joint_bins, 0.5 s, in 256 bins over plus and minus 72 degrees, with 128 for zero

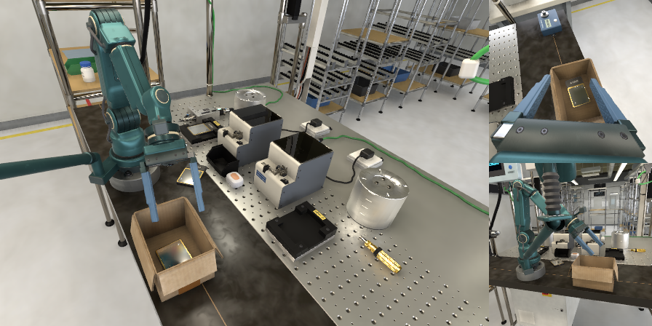R joints 37 -2 143 -107 14 -46, 244 -241 159, 39 -59 -70, -90 -41 -15, 80. Camera 418 -604 578, -11 80 -60, 98 19 8

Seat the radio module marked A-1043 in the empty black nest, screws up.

84 132 112 205 176 144 255
